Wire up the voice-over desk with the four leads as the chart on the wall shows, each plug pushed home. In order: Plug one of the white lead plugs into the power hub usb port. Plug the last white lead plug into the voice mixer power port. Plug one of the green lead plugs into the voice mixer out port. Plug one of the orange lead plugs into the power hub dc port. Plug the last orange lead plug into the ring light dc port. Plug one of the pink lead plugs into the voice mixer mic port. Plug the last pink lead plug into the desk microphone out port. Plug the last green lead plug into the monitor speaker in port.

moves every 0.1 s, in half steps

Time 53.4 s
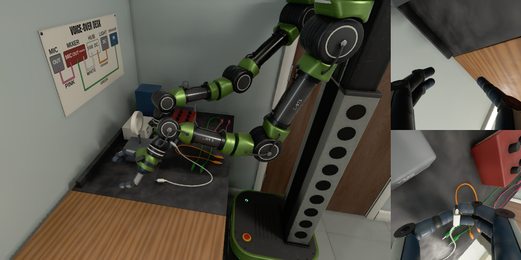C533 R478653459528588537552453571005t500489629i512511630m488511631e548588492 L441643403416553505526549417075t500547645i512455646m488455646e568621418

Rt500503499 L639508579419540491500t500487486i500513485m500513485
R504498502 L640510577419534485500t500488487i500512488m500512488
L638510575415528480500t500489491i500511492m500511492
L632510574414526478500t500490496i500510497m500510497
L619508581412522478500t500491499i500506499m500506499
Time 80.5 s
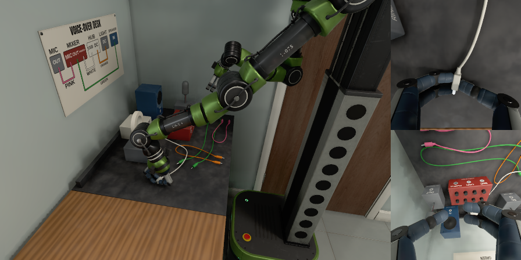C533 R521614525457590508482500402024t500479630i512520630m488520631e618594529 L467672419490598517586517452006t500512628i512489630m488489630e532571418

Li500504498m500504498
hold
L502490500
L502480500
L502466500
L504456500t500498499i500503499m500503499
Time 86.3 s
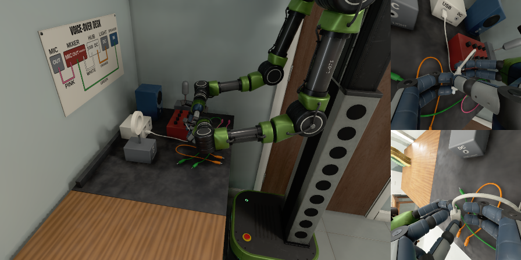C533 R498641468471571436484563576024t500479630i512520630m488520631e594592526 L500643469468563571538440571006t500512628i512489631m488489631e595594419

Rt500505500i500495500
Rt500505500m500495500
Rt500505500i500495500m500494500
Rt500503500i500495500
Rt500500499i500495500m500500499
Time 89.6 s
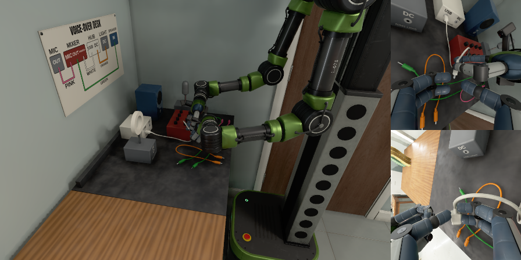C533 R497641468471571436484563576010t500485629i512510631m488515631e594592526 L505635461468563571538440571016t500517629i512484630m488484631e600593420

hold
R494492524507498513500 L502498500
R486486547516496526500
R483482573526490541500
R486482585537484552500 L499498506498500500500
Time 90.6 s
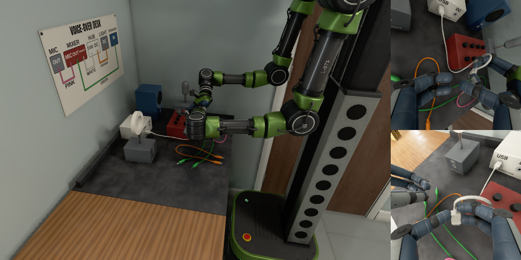C533 R499640488450574455442510581010t500485629i512510631m488514630e601593528 L496637475480573566535443574011t500514629i512486630m488486631e589594419

R556528523553442537500 L428502654480504474500t500497498i500502499m500502499
R559530515551438533500t500505497 L431500658482500478500t500499500i500502500m500501500
R561532512550436529500t500503498i500496498m500497498 L435498661484496480500t500498500i500501500m500502500
R560534507548434526500 L437498661485494485500i500502501m500502501
R556534507548432524500 L441498663485492489500t500496501i500504501m500505501
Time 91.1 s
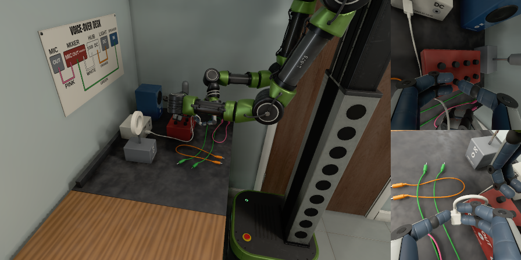C533 R510647491452578460416472547010t500484629i512509630m488514630e608593527 L483638505491582556527448581006t500512629i512488630m488489631e566589428

R550532507546428522500t500505498m500496498 L445502662483490492500t500496500i500504500m500505500
R543528510544428522500 L453506658482490494500t500496501i500505500m500505500
R537524511544426520500t500506497i500495497m500495498 L461510641484488495500t500496500i500505500m500505500
R529522517542426520500 L471510616486490495500t500499500i500501500m500501500
R520518522542426520500 L485508577490492497500t500497498i500502499m500503499
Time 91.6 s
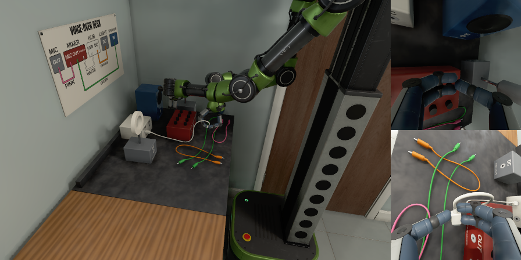C533 R517652493459583462412453492009t500485628i512509630m488514630e610594527 L475640533492588546519456588000t500507629i512494631m488494631e548577446

R512516527542428520500i500495498 Lt500495496i500504497m500505497
R503514534544428520500 L499500514t500494496
R498514542545428518500 Li500504498
R493512552547428516500 Lt500496498
R491510559547430512500
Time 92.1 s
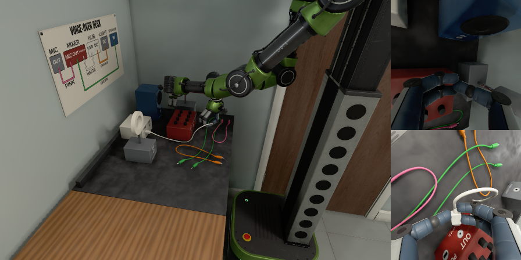C533 R517656501466589469435454440009t500485628i512509631m488514630e609594527 L474640536492589545518457589000t500504627i512496629m488497630e546574450

R490508569549432509500
R493508576552434507500
R498508582554438503500
R504508585554440499500
R508512585553446493500
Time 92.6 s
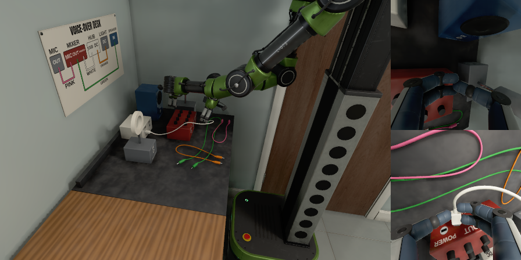C533 R517658517474596487470479407009t500485628i512509631m488514630e610594527 L474641536492589545518457589000t500504627i512496629m488497630e546574450

R507516579547454492500
R501526556535470493500
R495532534
R493526513t500504499i500497499m500497499
hold
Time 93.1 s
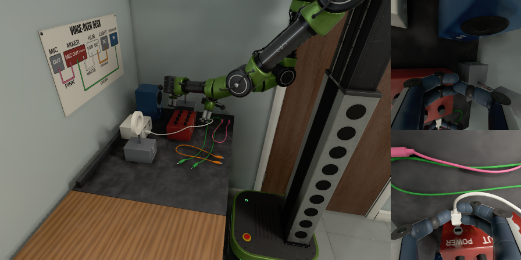C533 R517663526479598501486498401010t500485629i512509631m488514630e609594527 L474641536492589545518457589000t500504627i512496629m488497630e546574450

Ri500497498
Rt500504498i500496498
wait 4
L500498498
hold
hold
hold
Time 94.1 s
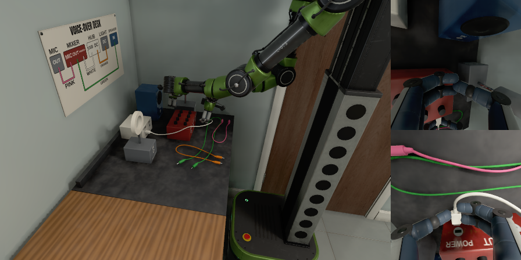C533 R516663526479598501486498401010t500485629i512509631m488514631e609594527 L474641536492589545518457589000t500504627i512496629m488497630e545574450

R490498499502500502500 L502510498
R480498500 L504520498
R474498500504502504500 L504530498
R474500500 L504532498
R480502500 L502534498
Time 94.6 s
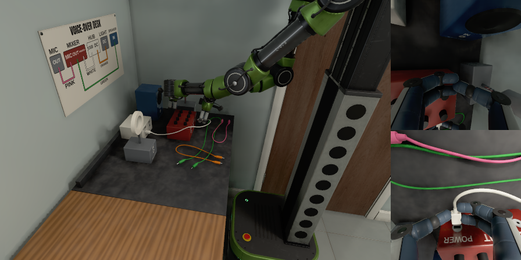C533 R512663526477597503485499401010t500485629i512509631m488514631e606593526 L474645536492589545518457589000t500504627i512496629m488497630e544573451

R484504501 L502534498
R488502501 L502528498
R492500501 L504522498
R494500501 L502512498
L502506498
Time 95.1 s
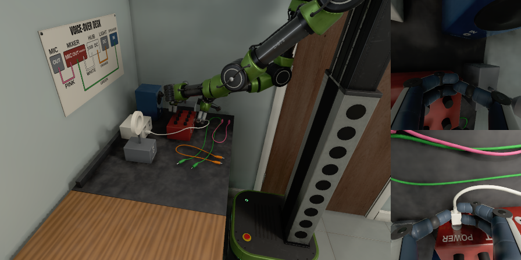C533 R510664527477597503485499401010t500485629i512509631m488514631e604593525 L474650536492589545518457589000t500504627i512496629m488497630e541570453

Rt500505497m500495498
Ri500495497
Rt500506497
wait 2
R502498498
R506498499
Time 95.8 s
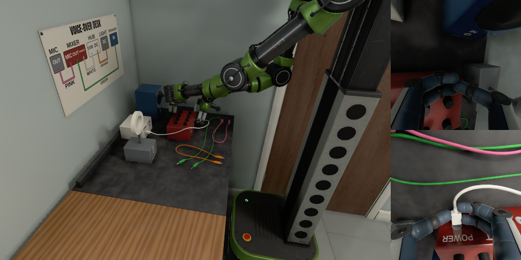C533 R510664527477597503485499401009t500485628i512509631m488514630e603593525 L474650536492589545518457589000t500504627i512496629m488497630e541569453

hold
R506498499t500504498
Ri500496498m500496499
R504498498
R500498500
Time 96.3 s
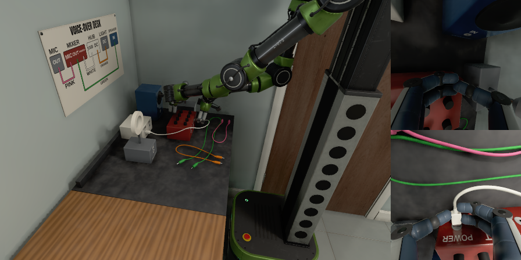C533 R511664527477597503485499401010t500485629i512509631m488514631e604593525 L474650536492589545518457589000t500504627i512496629m488497630e541570453

R496498500m500496498
R494498499
R494498499
R494498499
Rt500505498i500495498m500495498
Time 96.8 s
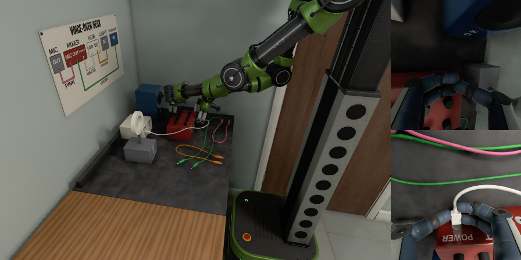C533 R510664527477597503485499401010t500485629i512509631m488514631e603593525 L474650536492589545518457589000t500504627i512496629m488497630e541569453

Rt500506497i500495497
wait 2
Rt500509495i500492496m500492496 L502506500t500493496i500505498m500506497
Rt500512493i500490494m500490495 L500514500t500490493i500508496m500508495
R492498501m500489495 L500520500m500508495
R488498503t500512493i500490494 L502524498t500493495i500506497m500506497
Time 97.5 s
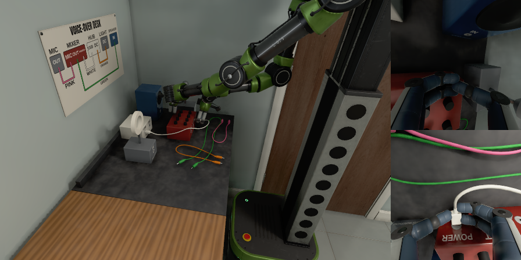C533 R510664527477597503485499401008t500486628i512509630m488514630e603593525 L474651536492589545518457589000t500502626i512497629m488499628e539567455

R482498504 Lt500493496
R478496504
R473498506 L506520499
R471498505 Lt500493496i500505497m500502499
hold
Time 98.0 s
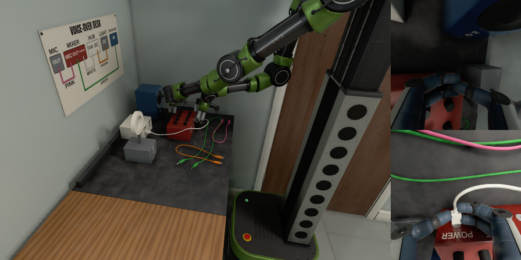C533 R508664527477597503485499401008t500486628i512509630m488514630e601593525 L474652536492590544518458589000t500503627i512497629m488501627e536564456

hold
Lm500503500
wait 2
Lm500502499
hold
R484496503 Lt500494497i500504498m500502500
R492496501t500509495i500492496m500492496 Lt500495497i500503498m500501500
R500496500t500508496i500493497m500493497 Lt500496498i500503499m500500501
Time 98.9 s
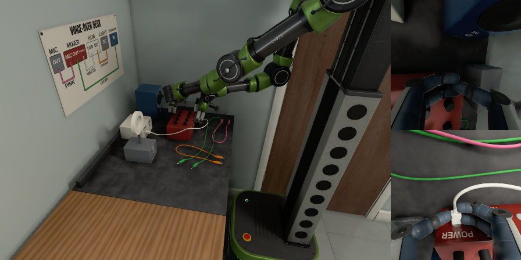C533 R508663527477597503485500401008t500486628i512509630m488514630e601593525 L474652536492590544518458589000t500503627i512497629m488501627e536564456

R502498498t500507497 Lt500497498i500502499
R504498498500500500500i500494497m500494497 Lt500496498
Rt500507497
Rt500507497i500495497
Rt500503498i500499498m500497498 L510510497
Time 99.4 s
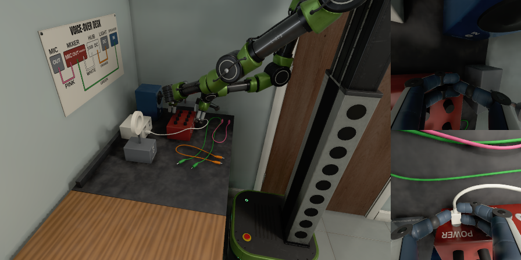C533 R509663527477597503485499401009t500485629i512509631m488514631e602593525 L473652536492590543518458589000t500504627i512497629m488501627e536564456

Rt500497499i500506499m500503499 L510502497
Rt500493501i500511500m500507500 L510490497m500499502
Rt500493501i500512500m500507500 L510482497t500496499i500502499m500499501
Ri500508501 L510480497t500497499i500501499
R504498498t500498500m500502500 Lt500498500i500501500m500500499
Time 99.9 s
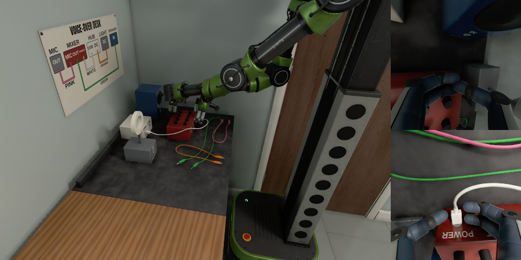C533 R508663527477597503485499401026t500478630i512521631m488521631e602593525 L474650536492589544518458589000t500503628i512496630m488498630e541570453

Ri500501500 Lt500499500m500501500
hold
Li500501499m500501499
Lm500500499
Lt500500499
Lt500499499i500502499m500501499
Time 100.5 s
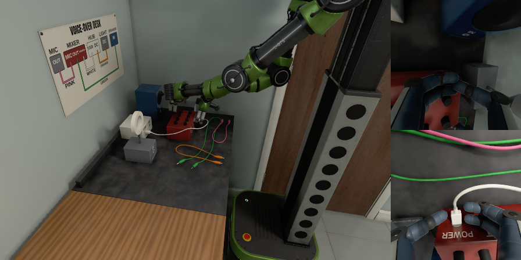C533 R509663527477597503485499401026t500478629i512521631m488521631e602593525 L474649536492589545518457589000t500504628i512496630m488497630e542571452

Lt500498499m500502499
Lt500497499i500503499m500503499
L502498498t500498499m500502499
Li500502499
Lt500499500i500501500m500501500
hold
hold
Lt500500499i500501499m500500499
Lt500501500
Lt500500499
Lt500498499i500502499m500502499
Lt500497499
Lt500497499i500503499
Lt500498499i500502499
Lt500499500i500501499m500501500
hold
Lt500499500
Lt500500499m500501499
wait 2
Lt500498499i500502499m500502499
Lt500497499i500503499
Lm500502499
Lt500498499i500502499m500501499
Lt500499500i500501500m500501500
Li500501499
hold
Lt500500499i500501499m500500499
Lt500500499
Lm500501499
Lt500497499i500502499m500502499
Li500503499m500503499
Lm500502499
Lt500499499i500501499m500501499
Lt500501500m500500499
Lt500501500
Lt500498499i500502499m500502499
Lt500497498
Li500503499
Lt500498499i500502499
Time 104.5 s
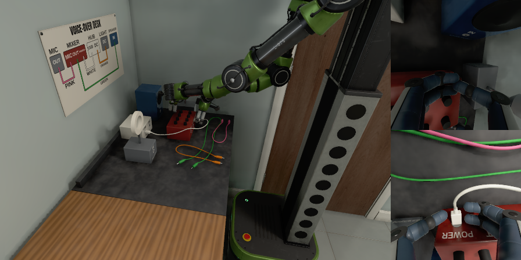C533 R509663527477597503485499401026t500478629i512521631m488521631e602593525 L474649536492589545518457589000t500504628i512497630m488497630e542571453

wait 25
R506486499 L502478498
R510472499t500501500m500499500 L498456498500500498500
R514448497 L477424488503502490500
R515430491500498500500 L454398476504504482500
R508422459500484502500 L425378463506506478500
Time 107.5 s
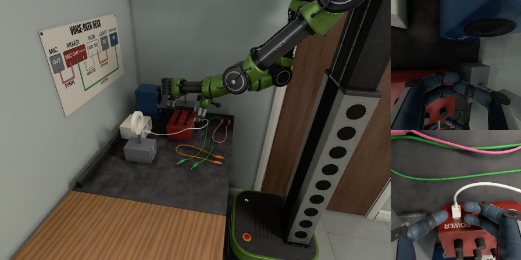C533 R510657527477597503485499401025t500478629i512521631m488521631e605593526 L472640535495589546517456588000t500504628i512497630m488497630e541571451

R502428418500468504500i500499500 L408372453504510480500
R495440377499452506500 L408380451501510484500
R493452353501440508500 L420396454
R493464337503434506500 L449428467
R491474331506430505500 L474458482
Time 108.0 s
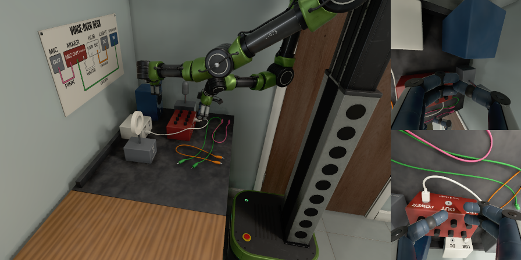C533 R509646505474596496515500401025t500479629i512520630m488520631e606593524 L455619527506588547517453586000t500504628i512497630m488497630e525556451

R486488326508430501500
R484502326512432495500
R480516325517436490500
R482530328519440486500
R487540332518444482500
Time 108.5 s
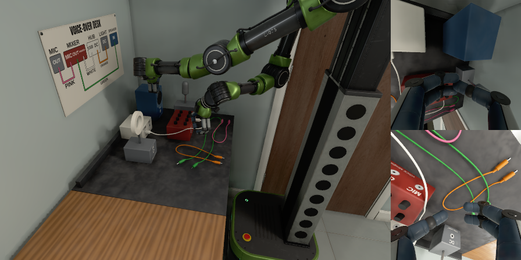C533 R505647472480598495556507417025t500479629i512520630m488520631e595591513 L454617527507588547517453587000t500504628i512497630m488497630e524554451

R497550341514446479500
R502556366506452478500
R504556394498460480500
R502542434495472486500
hold
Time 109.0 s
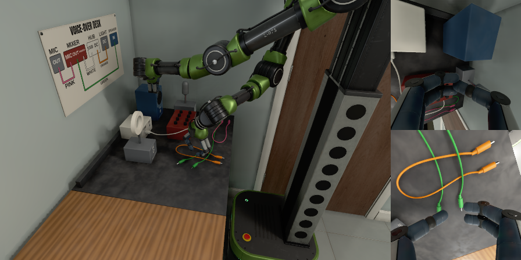C533 R504657447494600496579502439025t500479629i512520630m488520631e582583497 L454617526507588547517453587000t500504628i512497630m488497630e524554451

hold
hold
hold
hold
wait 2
L506496501
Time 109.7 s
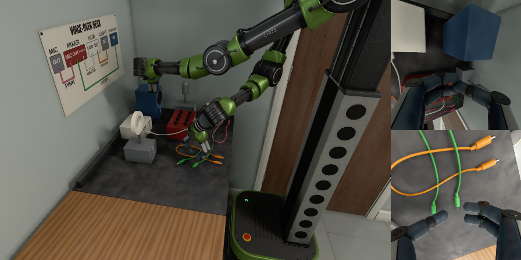C533 R504658445496600494581500441025t500479629i512520630m488520631e581582496 L454617526507588547517453587000t500504628i512497630m488497630e524554451

hold
hold
hold
L504498500
hold
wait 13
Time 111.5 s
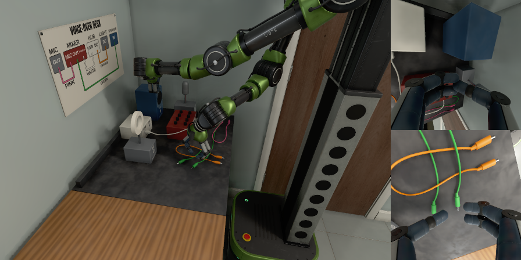C533 R504658445496600494581500441025t500479629i512520630m488520631e581582496 L454617527507588547517453587000t500504628i512497630m488497630e524555451

R504522500
R506544501t500503499i500498499m500498499
R508558501t500503500i500497500m500497500
R506556501t500502499i500499499m500498499
R506548501t500501500i500498500m500498500
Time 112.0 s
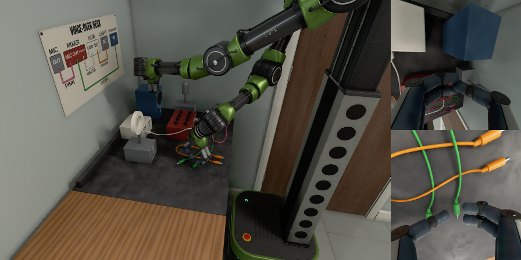C533 R505667445496600494581500441020t500481629i512518630m488518630e580581495 L454617527507588547517453587000t500504628i512497630m488497630e524555451

R504540500t500502500i500499500
R502534502t500501501i500499501
R502530502t500502500i500499500m500499500
R502520502500502500500t500500501i500499500
Rt500499500
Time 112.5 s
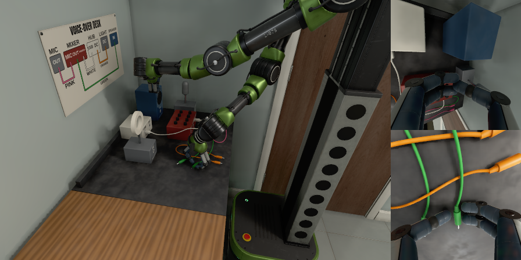C533 R504672445496600494581500441016t500484628i512517630m488517630e577579492 L454617527507588547517453587000t500504628i512497630m488497630e524555451

R504508502
R504508502500500500500t500503502i500496501m500496501
Rt500503502
Ri500496501m500495500
Rt500503502i500496501m500495500
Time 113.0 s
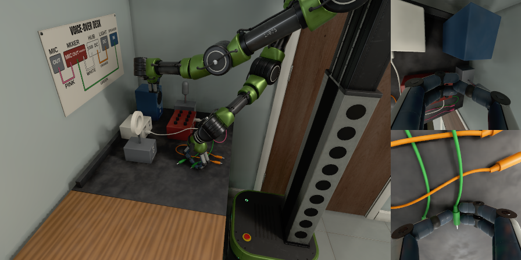C533 R504672445495600494580501440009t500487628i512513630m488513631e577579492 L454617527507588547517453587000t500504628i512497630m488497630e524554451

Rt500503501i500496500m500495499
Rt500498501i500496500m500500499
Rt500500501i500499500m500498499
Rt500502499i500498499m500497498
Rt500505498i500497498m500494497
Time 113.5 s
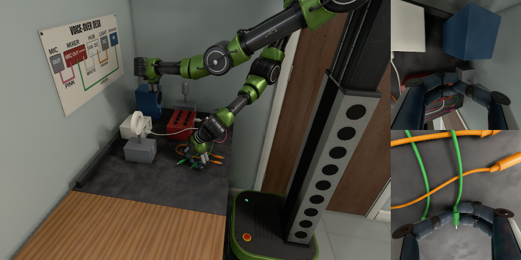C533 R504672445495600494580501441006t500487628i512510630m488511631e577579492 L454617527507588547517453587000t500504628i512497630m488497630e524555451

Rt500506497i500496498
R506500503t500505498
R508490503i500497499m500495498
R506476503
R504462502
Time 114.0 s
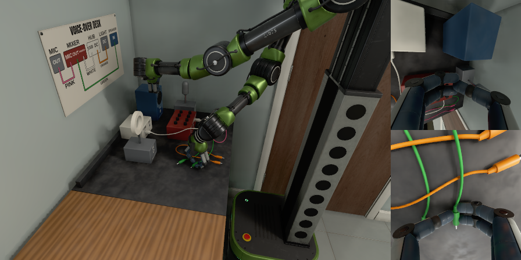C533 R505671445496600494580500441005t500488628i512510630m488511631e578579493 L454617526507588547517453587000t500504628i512497630m488497630e524555451

R502452500
R502450502
R502462502
hold
hold
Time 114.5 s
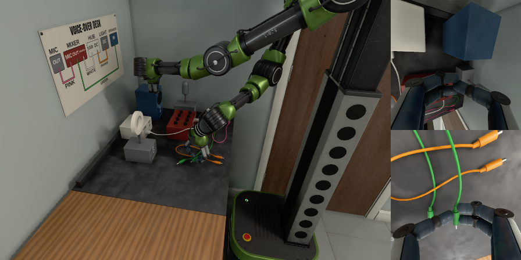C533 R505664446496600494580500441005t500488628i512510630m488511631e581582495 L454617527507588547517453587000t500504628i512497630m488497630e524555451

R502496500
hold
hold
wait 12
R510492525502512500500
R515482554506526499500
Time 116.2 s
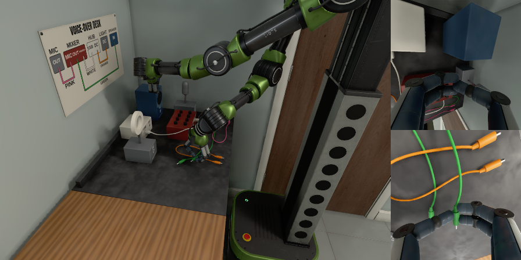C533 R505663447496600495579500439005t500488628i512510630m488511631e581582496 L454617527507588547517453587000t500504628i512497630m488497630e524555451

R520466584508542497500
R523452604510552497500
R523440617510558497500
R525436625508562497500
R524440629505562494500
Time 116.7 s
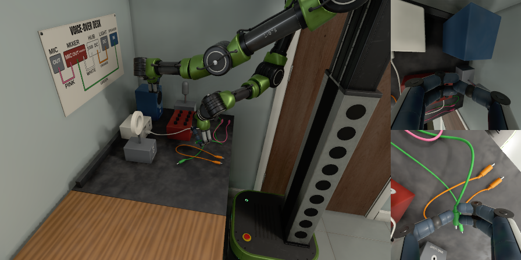C533 R509653467497600501553503415005t500488628i512510630m488511631e586587505 L454617527507588547517453587000t500504628i512497630m488497630e524555451

R524450635502564496500
R521472639500564498500
R521496643498564500500 L506502499502502500500
R521522643496562502500 L525526486510502503500
R521542639497560506500 L549554474518504506500
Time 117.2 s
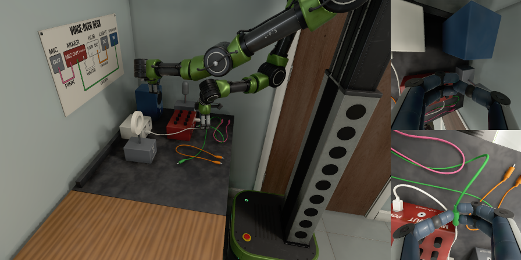C533 R513651494498600500513501401005t500488628i512510630m488511631e593591516 L456619526507587548518451585000t500504628i512497630m488497630e525555450

R521554624497554508500 L570578462525504510500
R519560604499546508500 L578586457529504517500
R510558571499532506500 L583590453526500518500
R500550540 L578586455524496518500
R496534518 L559562467517494514500
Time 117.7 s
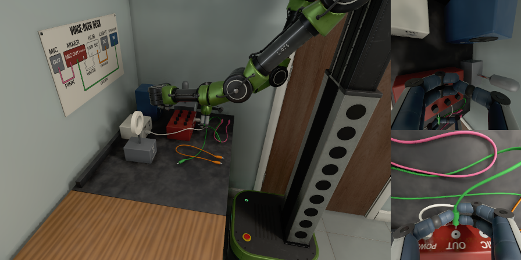C533 R515662511494600500488499401005t500488628i512510630m488511631e597592522 L469635518499578562524440576000t500504628i512497630m488497630e541575440

L536536481
hold
hold
hold
hold
